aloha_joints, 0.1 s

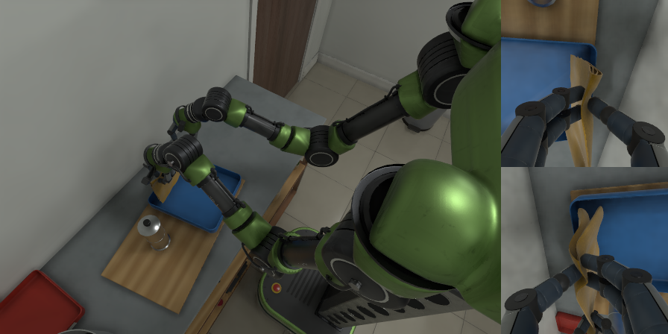R joints -23 24 91 1 -59 -162, 665 59 178, 18 30 -94, -96 -15 -23, 0, tips 0 -11 145, 12 4 147, -12 5 147. L joints -7 15 106 -14 -69 -165, 642 185 176, 23 5 -97, 96 15 23, 0, tips 0 12 145, 12 -7 148, -12 -5 147. Torso joints 606. Base. Camera 183 422 978, 26 -45 -85, -84 -55 4
[-0.130, 0.256, 1.855, -0.251, -1.208, -2.887, 0.00, 0.000, 0.012, 0.145, 0.012, -0.007, 0.148, -0.012, -0.005, 0.147, -0.399, 0.425, 1.581, 0.015, -1.038, -2.830, 0.00, 0.000, -0.011, 0.145, 0.012, 0.004, 0.147, -0.012, 0.005, 0.147, 0.606, 0.000, 0.000, 0.000]

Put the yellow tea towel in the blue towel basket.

[-0.132, 0.207, 1.857, -0.265, -1.139, -2.869, 0.00, 0.000, -0.018, 0.129, 0.012, 0.017, 0.135, -0.012, 0.018, 0.135, -0.403, 0.383, 1.581, 0.007, -0.971, -2.831, 0.00, 0.000, 0.018, 0.129, 0.012, -0.017, 0.135, -0.012, -0.018, 0.134, 0.606, 0.000, 0.000, 0.000]
